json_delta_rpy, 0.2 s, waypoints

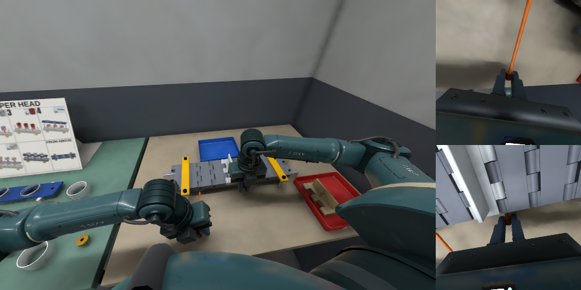R 362 -217 40, 0 0 -100, -18 -98 0, 14. L 272 -42 41, -6 -34 -94, -17 -92 34, 14. Base. Camera 109 -29 493, 72 -26 -64, -34 -94 0

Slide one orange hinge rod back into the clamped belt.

{"right": {"position": {"x": 4.4, "y": -0.5, "z": 0.0}, "grip": 0.00}, "left": {"rotation": {"roll": 0.1, "pitch": 0.1, "yaw": 0.1}, "grip": 0.00}}
